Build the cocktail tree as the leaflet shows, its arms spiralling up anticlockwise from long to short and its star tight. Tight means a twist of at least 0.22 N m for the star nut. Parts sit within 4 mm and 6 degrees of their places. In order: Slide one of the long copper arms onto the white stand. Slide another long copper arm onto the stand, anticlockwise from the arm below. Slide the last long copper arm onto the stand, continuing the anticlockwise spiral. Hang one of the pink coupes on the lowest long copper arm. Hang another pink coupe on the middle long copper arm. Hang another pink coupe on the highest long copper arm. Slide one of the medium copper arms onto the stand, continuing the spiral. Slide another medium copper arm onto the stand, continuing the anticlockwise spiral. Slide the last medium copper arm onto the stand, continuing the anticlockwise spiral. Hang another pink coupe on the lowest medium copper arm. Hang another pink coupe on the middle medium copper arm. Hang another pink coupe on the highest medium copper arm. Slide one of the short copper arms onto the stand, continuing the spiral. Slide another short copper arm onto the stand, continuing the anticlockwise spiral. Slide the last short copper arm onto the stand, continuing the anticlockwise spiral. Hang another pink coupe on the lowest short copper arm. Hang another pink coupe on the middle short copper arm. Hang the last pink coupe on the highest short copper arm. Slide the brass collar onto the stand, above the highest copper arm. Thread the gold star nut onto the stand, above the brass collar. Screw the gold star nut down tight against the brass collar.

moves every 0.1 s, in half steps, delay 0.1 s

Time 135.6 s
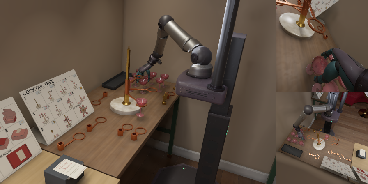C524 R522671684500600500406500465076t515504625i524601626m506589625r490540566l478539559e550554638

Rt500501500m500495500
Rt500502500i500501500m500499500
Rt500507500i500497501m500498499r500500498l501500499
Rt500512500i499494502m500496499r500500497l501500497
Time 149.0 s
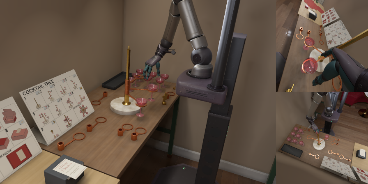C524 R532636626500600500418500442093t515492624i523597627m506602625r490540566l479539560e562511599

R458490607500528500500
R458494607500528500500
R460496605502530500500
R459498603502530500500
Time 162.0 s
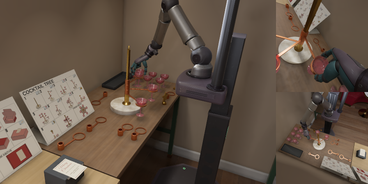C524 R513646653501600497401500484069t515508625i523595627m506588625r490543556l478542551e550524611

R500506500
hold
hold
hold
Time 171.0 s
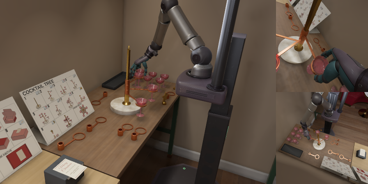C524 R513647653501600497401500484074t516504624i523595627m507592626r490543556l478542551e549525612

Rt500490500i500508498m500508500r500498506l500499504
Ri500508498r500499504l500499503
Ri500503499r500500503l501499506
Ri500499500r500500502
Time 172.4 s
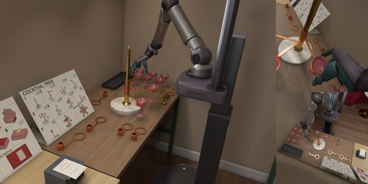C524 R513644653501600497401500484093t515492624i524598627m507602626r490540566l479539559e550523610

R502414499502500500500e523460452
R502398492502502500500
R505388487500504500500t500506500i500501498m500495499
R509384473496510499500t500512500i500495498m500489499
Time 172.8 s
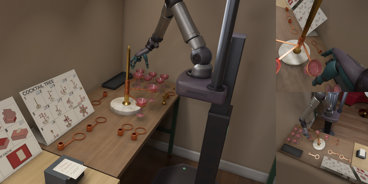C524 R513631653500600499401500484093t515492624i524598627m507602626r490540566l479539559e554516602

R512386462494516499500t499512500i500494499m500488500
R515394448490522499500t499504500i500491500m500494501
R518400439488526499500t500504500i500495500m500495500
R519406433485530500500t500504500i500498500m500499500
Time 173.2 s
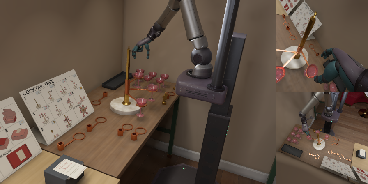C524 R514612647500600496400500492073t515504625i524592626m507590625r490540566l479539559e565507590

R521408427484532500500t500509500i500499500m500497500r500501498l500501498
R522410423483532502500t500501500i500499500r500500501l500501500
R519410420483532502500t500504500i500495500m500496500r500500499l500500499
R514416415483534502500t500497500i500499500m499500500r500500501l500500501
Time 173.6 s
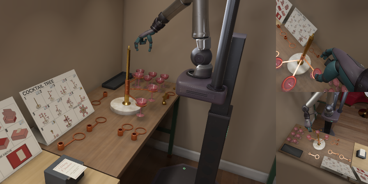C524 R517596635498599487401500510064t515509625i523588626m506588625r490541565l479540558e583501576

R506424411481536503500m500501500
R496436404483538504500l500500501
R485446399482538506500
R471458396484536506500
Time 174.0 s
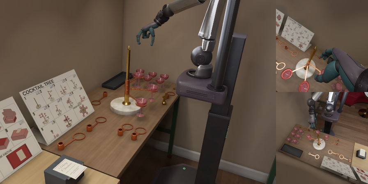C524 R518583620493597478405500530065t515507625i523587626m506588625r490540566l479539559e606500567

R460472397484536506500
R452486399486534507500
R445496401488532507500
R441504400487532509500
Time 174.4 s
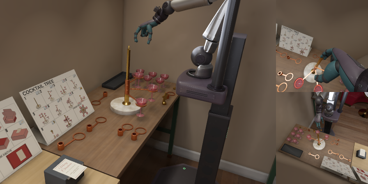C524 R512577602485595472413500550066t515507625i523587626m506588625r490540566l479539559e618503562

R439508402487530509500
R437510399489530510500
R435512401489528510500
R434516403492528508500
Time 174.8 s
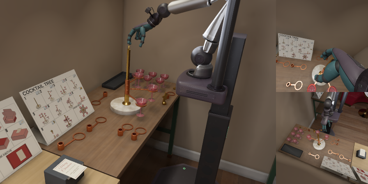C524 R501578585475592470424500564066t515507625i523587626m506588625r490540566l479539559e617503559

R436520405492526508500
R439524410492524506500e437488511
R441526415492522506500e427486541
R442528419494522507500e410486584
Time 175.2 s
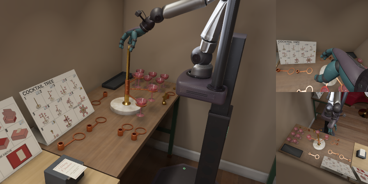C524 R490581569467590471435500576066t515507625i523587626m506588625r490540566l479539559e608502557

R442522427494520509500e386492630
R441518431496518509500e363506648
R436520428495518511500e338526632
R429532422496520509500e320544588
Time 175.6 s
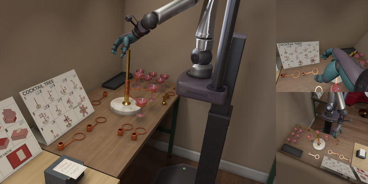C524 R480586556461588473444501583066t515507625i523587626m506588625r490540566l479539559e591500576

R426544419498520508500e324554533
R426550419499520506500
R425552421499520506500
R424552425499518506500
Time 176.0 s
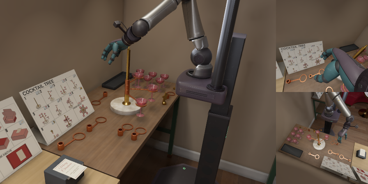C524 R465593541454586477455500589066t515507625i523587626m506588625r490540566l479539559e555511585

R424554427499518504500
R423554429499518504500
R426556427499518504500e398584432
R425558429499516504500e407590429
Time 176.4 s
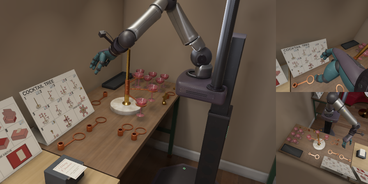C524 R451603529450585481465500594066t515507625i523587626m506588625r490540566l479539559e535524575

R427558432499516504500e419592423
R427556432499516506500e431594416
R427554430499518506500e441600408
R428554428499518504500e449608402
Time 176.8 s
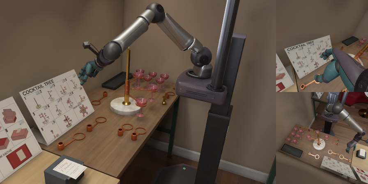C524 R438613517447584486474500597066t515507625i523587626m506588625r490540566l479539559e522539561

R430556428499516504500e460616397
R434562429499514504500e472624392
R445566434499512504500e483624397
R455568443e496622404
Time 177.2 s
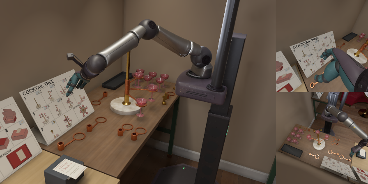C524 R426621506445583490483500599066t515507625i523587626m506588625r490540566l479539559e517554548

R468562455499504504500e503608418
R478556465e509594434
R488540476
R494530484500500502500
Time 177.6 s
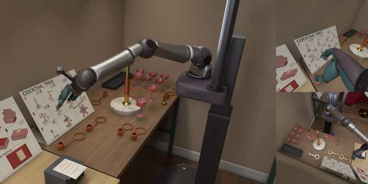C524 R419634496444582492487500599066t515507625i523587626m506588625r490540566l479539559e517575532

R498516491
hold
hold
R503498503
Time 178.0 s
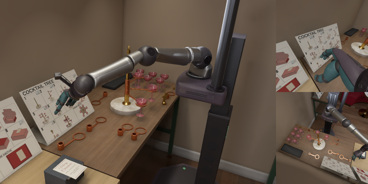C524 R418637495443582492487500599066t515507625i523587626m506588625r490540566l479539559e518579529

hold
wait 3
R505498503
R507496506
hold
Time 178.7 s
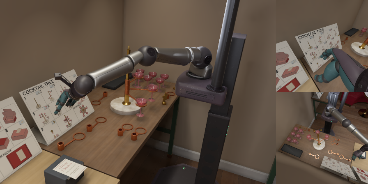C524 R418637495443582492487500599066t515507625i523587626m506588625r490540566l479539559e518579530

hold
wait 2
R504502501
R504512501
R504526501e502536492
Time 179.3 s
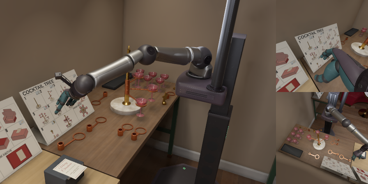C524 R418637495443582492487500599066t515507625i523587626m506588625r490540566l479539559e518578530

R504540501e502552492
R504554501e501566494
R504560501e501568494
R503560503e501568494
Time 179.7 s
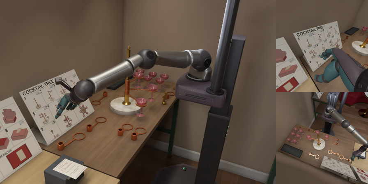C524 R418644495444582492487500599066t515507625i523587626m506588625r490540566l479539559e518585530

R503558503e501566494
R503558503e501566494
R504556501e501566496
R504556501e501566496
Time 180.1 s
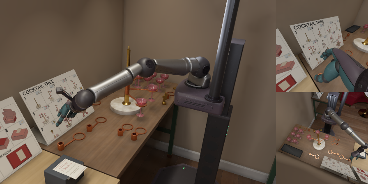C524 R418654495443582492487500599066t515507625i523587626m506588625r490540566l479539559e518595530

R503554503e501564496
R503556503e501564496
R503554503e501564494
R504554501e501564494
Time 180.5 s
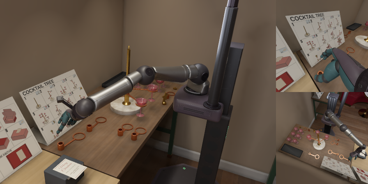C524 R418664495443582492487500599066t515507625i523587626m506588625r490540566l479539559e518605530

R504556501e501564494
R504554501e501564496
R503548503e501560496
R503536503e500550498
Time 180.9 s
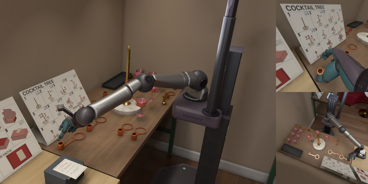C524 R418675495443582492487500599066t515507625i523587626m506588625r490540566l479539559e518617530

R503522503e499534496
hold
hold
hold
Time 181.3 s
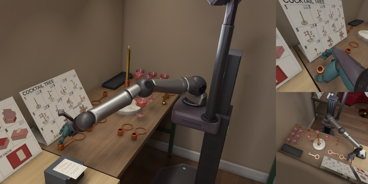C524 R418679495443582492487500599066t515507625i523587626m506588625r490540566l479539559e518621530

R504500501
hold
hold
R504502501
R504508501
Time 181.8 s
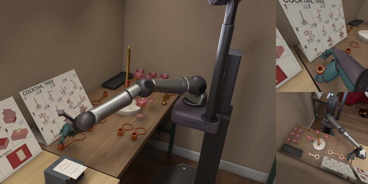C524 R418679495443582492487500599066t515507625i523587626m506588625r490540566l479539559e518621530

R502516499
R502522499
R502528499
R502530499
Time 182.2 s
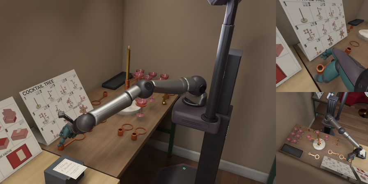C524 R418682495443582492487500599066t515507625i523587626m506588625r490540566l479539559e518623529

R502532499
R502528499
R504522501
R504514501
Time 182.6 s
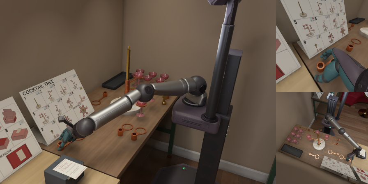C524 R418688494443582492487500599066t515507625i523587626m506588625r490540566l479539559e519628527

hold
hold
hold
hold
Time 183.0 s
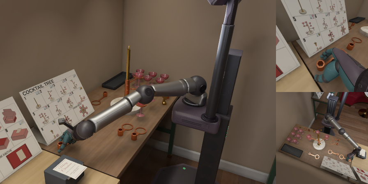C524 R418690494443582492487500599066t515507625i523587626m506588625r490540566l479539559e519629527

Rt500504500i500496500m500495500
hold
Rt500504500i500496500m500495500
Rt500504500i500496500m500495500
Rt500504500i500495500m500495500
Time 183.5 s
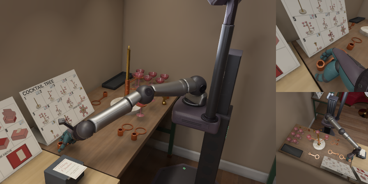C524 R418690494443582492487500599056t515511625i523582626m506582626r490540566l479539559e519629527

Rt500504500m500495500
Rt500504500i500495500m500495500
Rt500504500i500495500m500495500
Rt500504500i500495500m500495500
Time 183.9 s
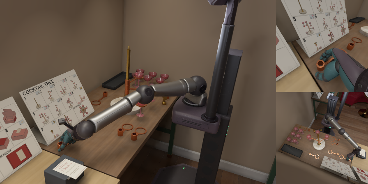C524 R418690494443582492487500599047t515515625i523577626m506576626r490540566l479539559e519629527

Rt500504500i500494500m500495500
Rt500504500i500494500m500495500
Rt500505500i500494500m500495500
Rt500505500i500494500m500494500
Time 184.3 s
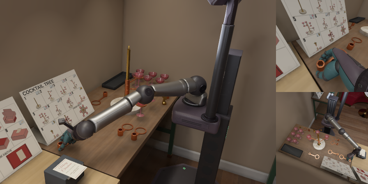C524 R418690494443582492487500599034t515520625i523569626m506570626r490540566l479539559e519629527

Rt500505500i500494500m500500499
Rt500505500i500494500
Rt500506499i500497499m500496499
Rt501517496i499491497m500490498r500500498l500500498
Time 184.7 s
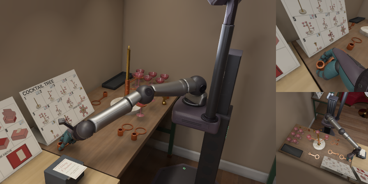C524 R418690494443582492487500599029t515524625i524565626m506569625r490540566l479539559e519629527

Rt502519494i499490496m500489497r500500497
Rt502521493i498488496m499490496l501500497
Rt503522493i498488496m499489496r500500497
Rt503523493r500500497l501501498
Rt504526491i498486495m500487495l500500498
Rt504529490i498485495m500486495r500500497l500500498
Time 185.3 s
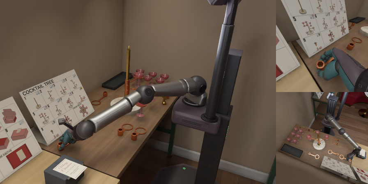C524 R418690494443582492487500599025t515525624i524565625m506566625r490540561l479540556e519629527

Rt504531489i497484495m499485494l500500498
Rr500501497l500501498
R504492501i497484494l500501498
R504482501l500501498e502494492
R504468501r499501498e500482498
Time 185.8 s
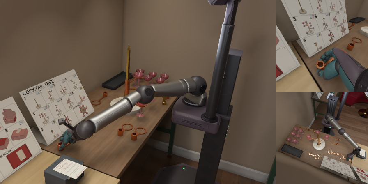C524 R418689494444582492487500599024t514526624i523564625m505566625r491541558l479541552e519628527

R504470501
R503480503
hold
hold
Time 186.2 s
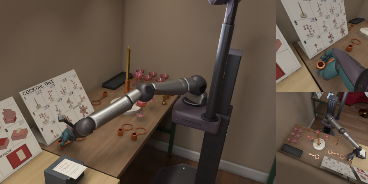C524 R418686494443582492487500599024t515526624i523564625m505565625r490542556l478541551e519626527

hold
hold
Re501506494
R503494503
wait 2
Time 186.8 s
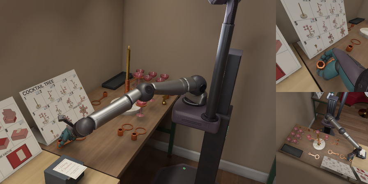C524 R418685494443582492487501599024t516526624i523564625m505565625r490542556l478541551e519625528

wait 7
Rt502531488m500485493r500501500l500501499
hold
hold
hold
R505490503
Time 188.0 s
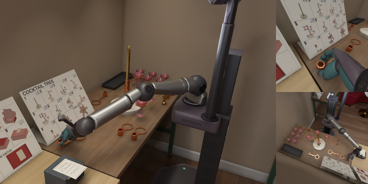C524 R418685494443582492487501599024t516526624i523565625m505565625r490543556l478542551e519625528

R507480504t501530489
R511464505
R515450506
R517428506
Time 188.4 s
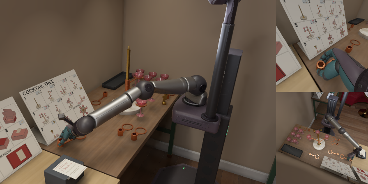C524 R419682495443582492487501599024t515526624i523564625m505565625r490543556l478542551e518620530

R518412511
R522396512
R525388515
R530384520500498500500e508414541
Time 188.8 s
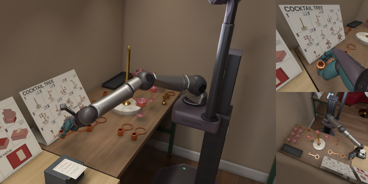C524 R421668496443582492487501599024t515526624i523564625m505565625r490543556l478542551e519606534

R535384524500496498500
R538388530500494498500
R541390533500492498500
R543394540500490498500
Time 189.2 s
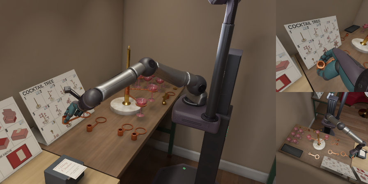C524 R426651499444582491485501599024t515526624i523564625m505565625r490543556l478542551e520594541

R546396547500488498500
R548402554500486498500e541414575
R549404558500486498500e546418578
R549404558500486498500e551422575
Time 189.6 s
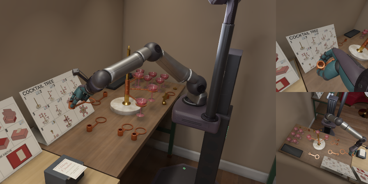C524 R433634506445582487478501598024t515526624i523564625m505565625r490543556l478542551e527577553

R548402556500484498500e559426569
R550402554502484499500e564430564
R550404554502484499500e569436559
R552404555502484499500e574440556
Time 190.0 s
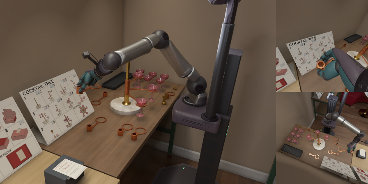C524 R442616517447583482468501595024t515526624i523564625m505565625r490543556l478542551e540561568

R552404555500484498500
R552404555500484498500
R552404557500484498500
R552406561502484499500
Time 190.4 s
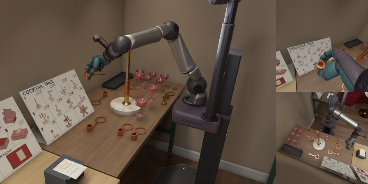C524 R449602525450583478461501592024t515526624i523564625m505565625r490543556l478542551e550554575

R553410565502482499500
R554416570503482497500t501529489m500484492e605464527
R553422576503480497500e611468516
R553428582503480497500e618472497
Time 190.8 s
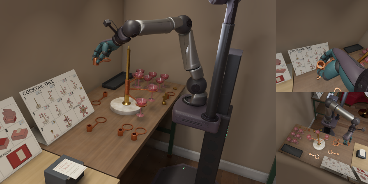C524 R458587535453584473451501587024t514526624i523564625m505565625r490543556l478542551e568546580

R552432586503478497500
R551438590503476497500
R548446593503474497500
R547452599503474497500
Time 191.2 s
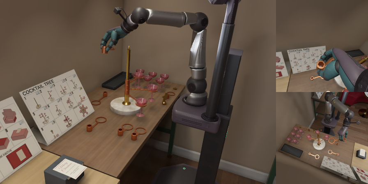C524 R467576549459585469441501580024t513526624i523564625m505565625r490543556l478542551e589542577

R546456603505474497500
R545462607504472499500t504529490i499485495
R544470610504472499500
R543480612505470497500
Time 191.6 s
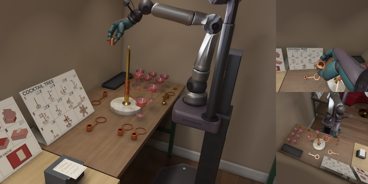C524 R474569566466587465429501571023t513526624i523564625m505565625r490543556l478542551e601542561

R541486614505470497500
R538492615505470497500
R538494615505470497500
R541494614507470498500
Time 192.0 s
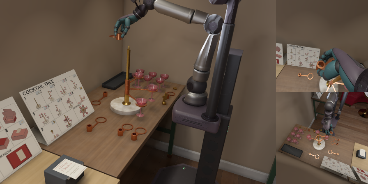C524 R481566584473588461418501557023t514526624i524564625m506565625r490543556l478542551e601542562

R542496610507472498500
R542500602505474497500
R538506592504478499500
R532512576502482499500
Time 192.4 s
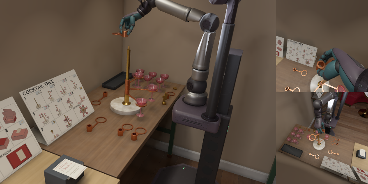C524 R489566605482590460409501541023t514526624i524564625m506565625r490543556l478542551e595542569

R526516560502488500500
R521514540t505529489i497485495m500483491
R514510526502496500500
R509504513
